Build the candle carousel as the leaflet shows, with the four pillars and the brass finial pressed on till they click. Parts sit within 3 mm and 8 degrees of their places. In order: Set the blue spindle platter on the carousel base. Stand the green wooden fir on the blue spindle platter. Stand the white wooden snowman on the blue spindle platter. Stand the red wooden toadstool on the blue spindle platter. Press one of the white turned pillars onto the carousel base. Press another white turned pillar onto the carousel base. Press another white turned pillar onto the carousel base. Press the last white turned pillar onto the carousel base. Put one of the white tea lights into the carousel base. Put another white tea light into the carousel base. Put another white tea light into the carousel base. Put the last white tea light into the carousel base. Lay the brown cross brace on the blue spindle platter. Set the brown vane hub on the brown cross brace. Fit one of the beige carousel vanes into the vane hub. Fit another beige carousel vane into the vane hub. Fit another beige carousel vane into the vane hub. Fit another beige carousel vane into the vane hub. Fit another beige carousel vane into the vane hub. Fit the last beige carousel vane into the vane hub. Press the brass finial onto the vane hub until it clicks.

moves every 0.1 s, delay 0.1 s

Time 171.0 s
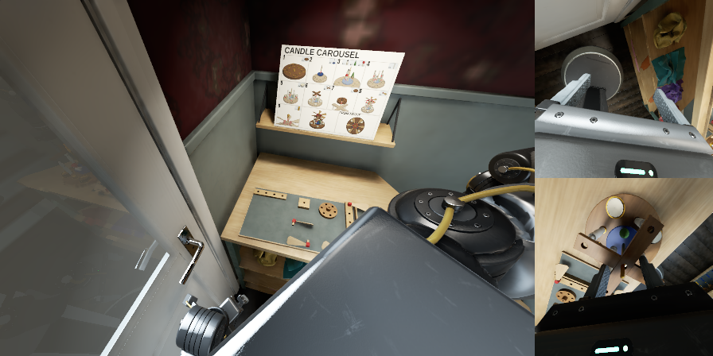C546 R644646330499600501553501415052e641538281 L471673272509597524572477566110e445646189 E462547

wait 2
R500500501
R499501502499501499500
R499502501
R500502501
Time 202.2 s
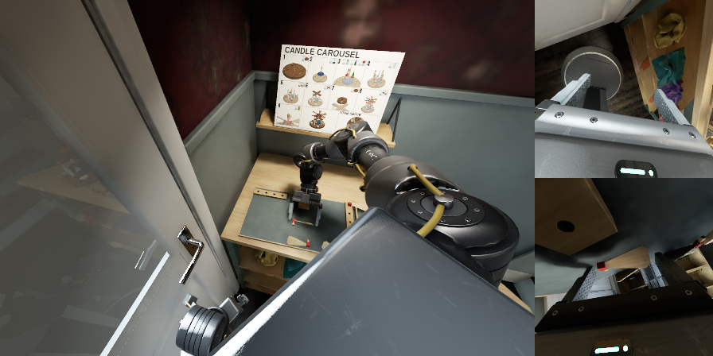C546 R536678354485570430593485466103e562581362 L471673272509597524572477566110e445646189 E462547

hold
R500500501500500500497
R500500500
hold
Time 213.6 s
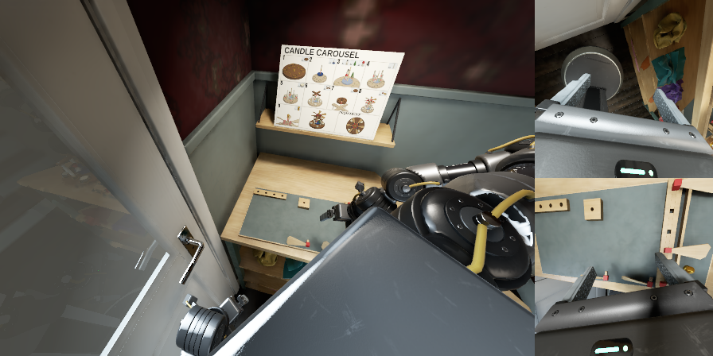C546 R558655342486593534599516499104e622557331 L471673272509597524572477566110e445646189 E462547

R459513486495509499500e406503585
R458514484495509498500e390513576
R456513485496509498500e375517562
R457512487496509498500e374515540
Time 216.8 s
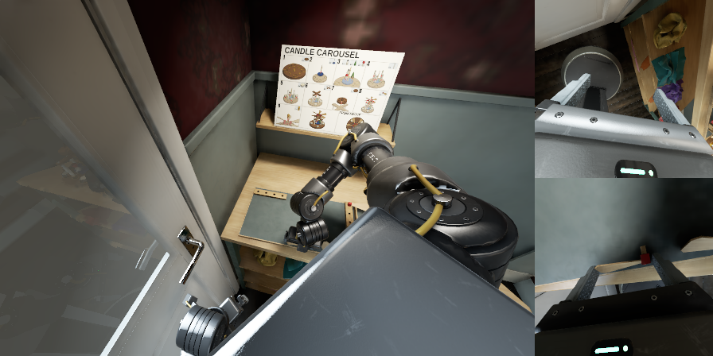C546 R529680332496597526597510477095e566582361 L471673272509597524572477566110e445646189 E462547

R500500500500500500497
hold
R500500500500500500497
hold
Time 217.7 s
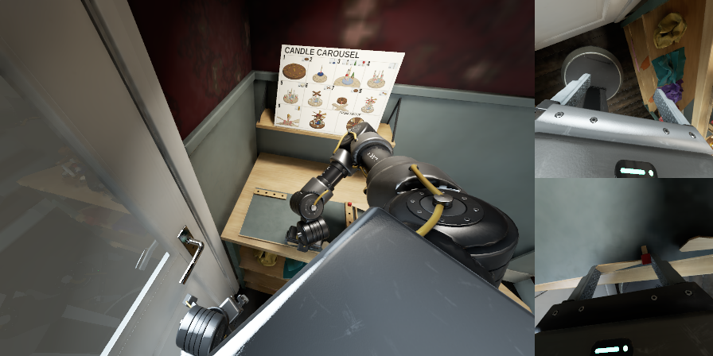C546 R529678332496597526597510477089e565581361 L471673272509597524572477566110e445646189 E462547

R499480499
R500484499
R500491500
R500496501
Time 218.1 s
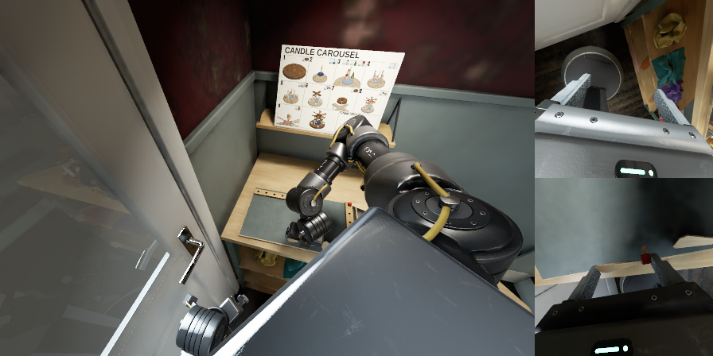C546 R529671332496597526597510477089e561577363 L472673272509597524572477566110e446646189 E462547

R500499500
hold
hold
hold
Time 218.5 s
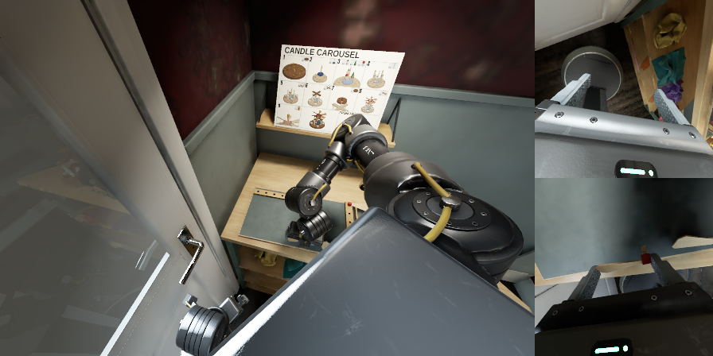C546 R529671332496597526597510477089e561577363 L471673272509597524572477566110e445646189 E462547

R510502504491500498500
R520503508481499496500
R529503513472499495500
R532503515467499496500
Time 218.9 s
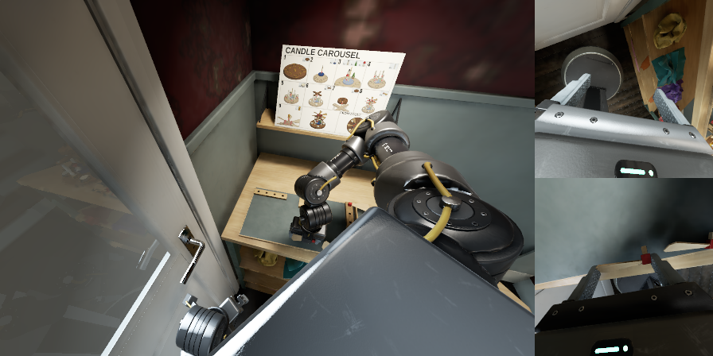C546 R535672334500600509597502477089e574573361 L472673272509597524572477566110e446646189 E462547

R532501515465499496500
R531499514465499495500
R531498513466499495500e487499506
R530500513468500495500
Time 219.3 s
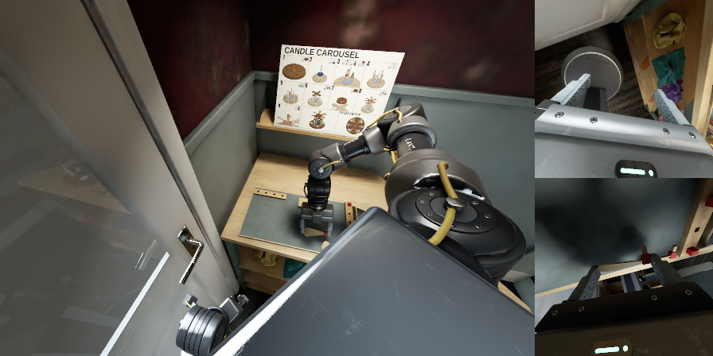C546 R549673340509590457597482483089e585567359 L472673272509597524572477566110e446646189 E462547

R523505511476501496500
R514510506485501498500
R507511502494500499500
R502509500
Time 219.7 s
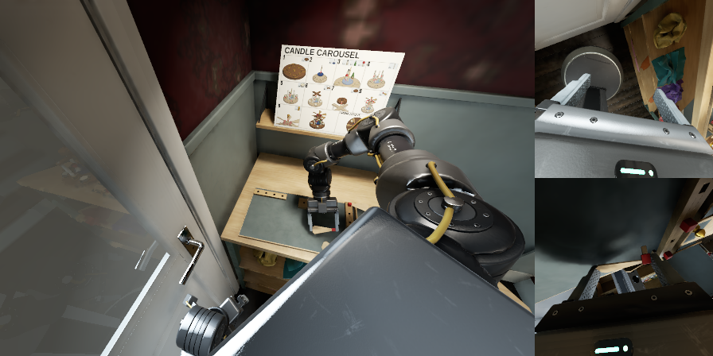C546 R556676343511577437596476487089e575572361 L471673272509597524572477566110e445646188 E462547

R501505499
R500502499
hold
hold
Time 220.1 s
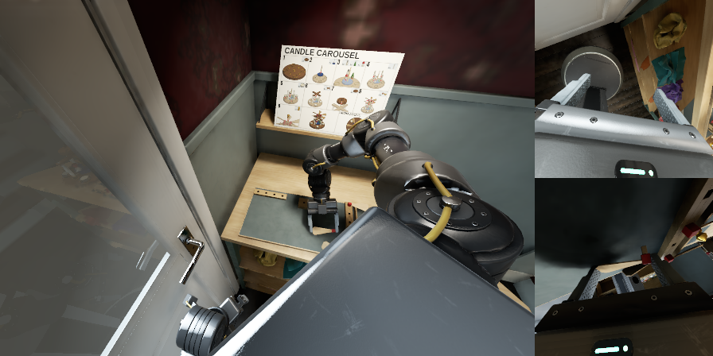C546 R556677343511577437596476487089e574573361 L471673272509597524572477566110e445646189 E462547

hold
R500500500500500500513
hold
hold
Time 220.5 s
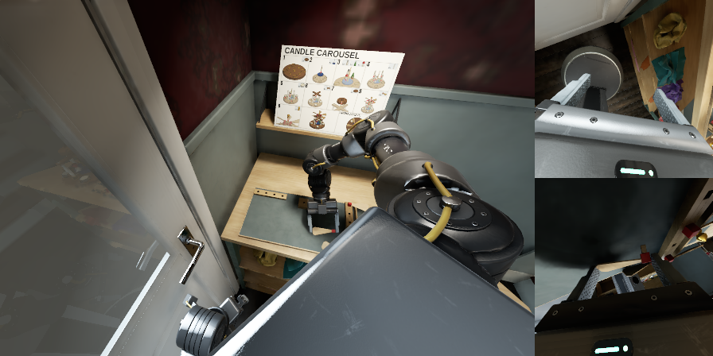C546 R556677343511577437596476487101e574573361 L471673272509597524572477566110e445646189 E462547

hold
R499498500
R499495500
R499490500
R499486500
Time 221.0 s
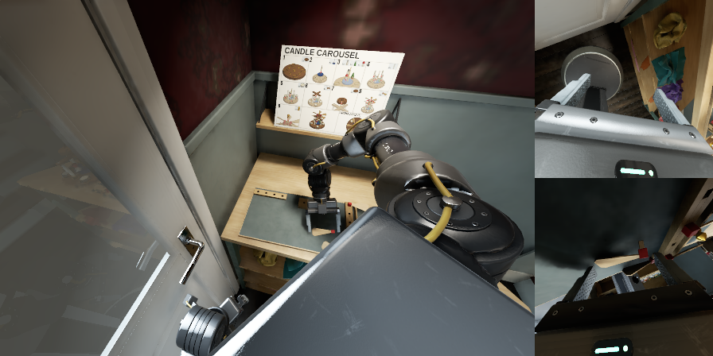C546 R556677343511577437596476487102e575573361 L471673272509597524572477566110e445646189 E462547

R501486499504503497500
R503491498511509493500
R504496498517515489460
R505498497521519488460
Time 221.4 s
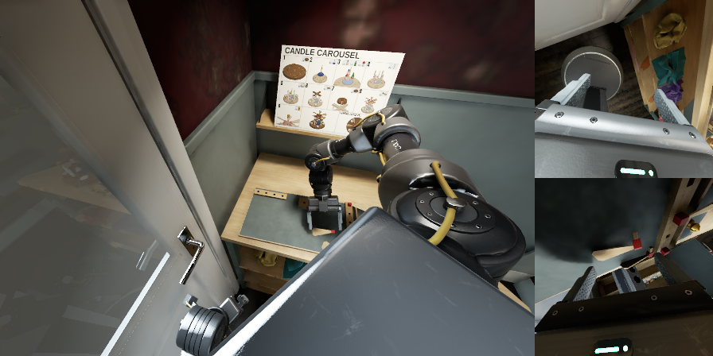C546 R557672343511582444593471477102e584567359 L472673272509597524572477566110e446646188 E462547

R506498497523522489460
R505497497524523490500
R505497497524524492460
R504496497524524494460
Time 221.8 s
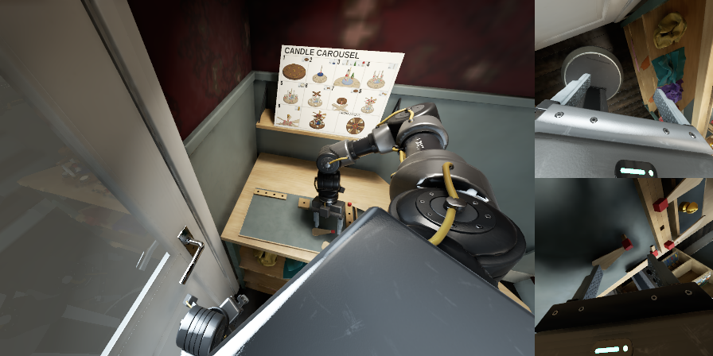C546 R559671342512593466578470445072e593565355 L471673272509597524572477566110e445646189 E462547

R506496497524525495462
R505496498524525497500
R505496499524525499500
R505495499524525501500e504502497
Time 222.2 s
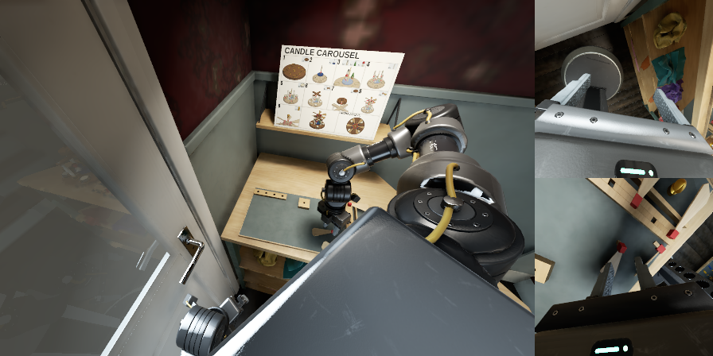C546 R561669341512599499548493413024e601564350 L471673272509597524572477566110e445646189 E462547

R505494498524525503500e501504500
R505493498524524505500e496507502
R505497497522522506500
R504505498519518506500
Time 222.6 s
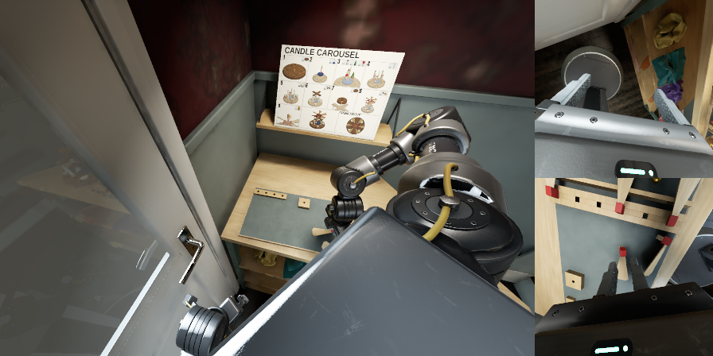C546 R563667340511595528515526405024e600566350 L471673272509597524572477566110e445646189 E462547

R503511498513513505500
R501511500506506503500
R500507500502502501500
R500502500
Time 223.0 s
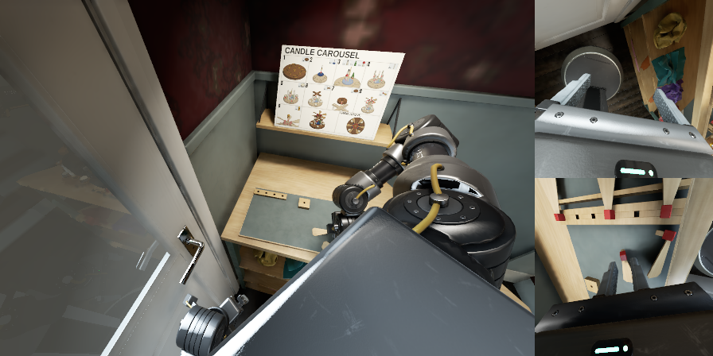C546 R564670340511591541499541409024e600571349 L472673272509597524572477566110e446646188 E462547

hold
hold
hold
R501507504
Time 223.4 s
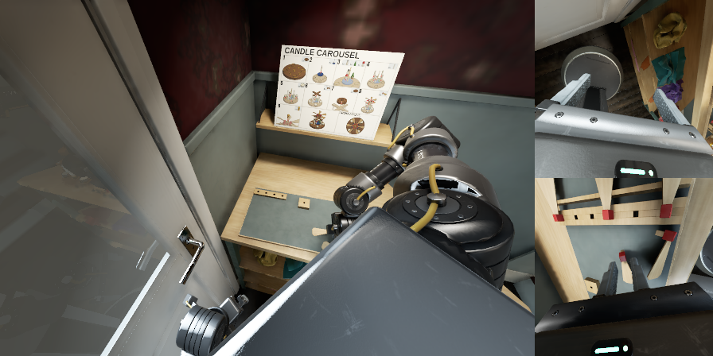C546 R564671340511591541499541409024e599571350 L472673272509597524572477566110e446646189 E462547

R503513508500499500500
R504517509
R502515509
R500512506
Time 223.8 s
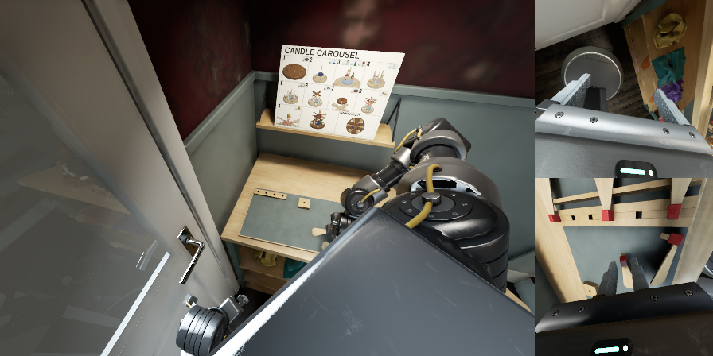C546 R565675342511591541499541409024e603571347 L471673272509597524572477566110e445646189 E462547

R499507504
R499503501
hold
R500500500
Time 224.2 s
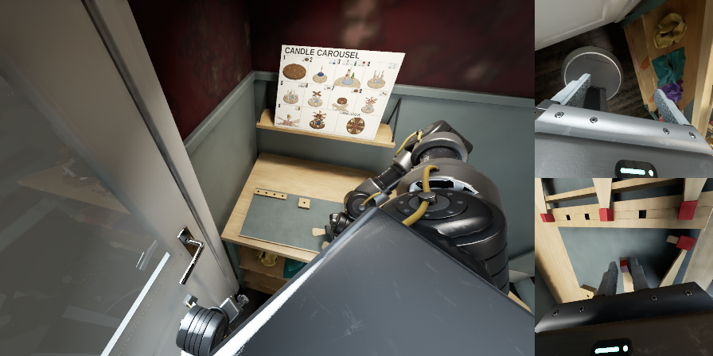C546 R565679344511591541499541409024e604572346 L472673272509597524572477566110e446646189 E462547

R500500500500500500477
hold
hold
hold
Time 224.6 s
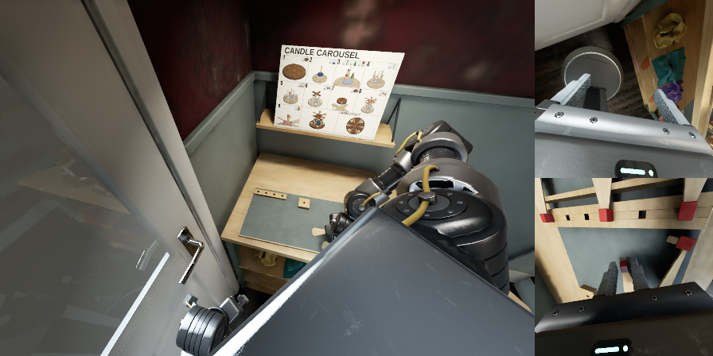C546 R565679344511591541499541409015e604572346 L471673272509597524572477566110e445646189 E462547

hold
hold
R500499500
R500494500
R500488499
